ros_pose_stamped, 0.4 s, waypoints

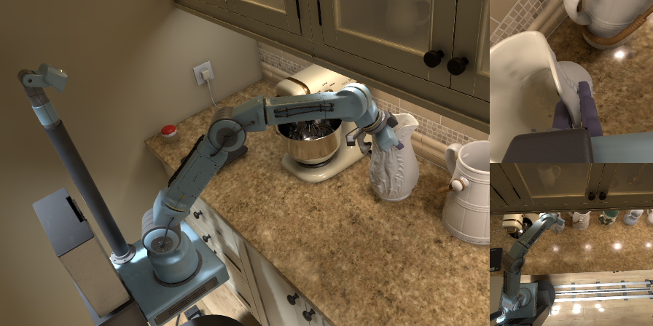R 671 -377 230, 51 -31 -80, -56 -83 -4, 9. Base. Camera -129 -1070 1036, 35 71 -61, 80 -56 -20
pose: {position: {x: 0.6712, y: -0.3768, z: 0.2299}, orientation: {x: 0.906, y: -0.282, z: 0.307, w: 0.076}}
gripper: {position: 0.0094}
base: {forward: 0.0000, left: 0.0000, turn_left: 0.000}

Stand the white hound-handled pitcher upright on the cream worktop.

pose: {position: {x: 0.6972, y: -0.3601, z: 0.2299}, orientation: {x: 0.905, y: -0.284, z: 0.308, w: 0.069}}
gripper: {position: 0.0000}
base: {forward: 0.0000, left: -0.0001, turn_left: 0.000}
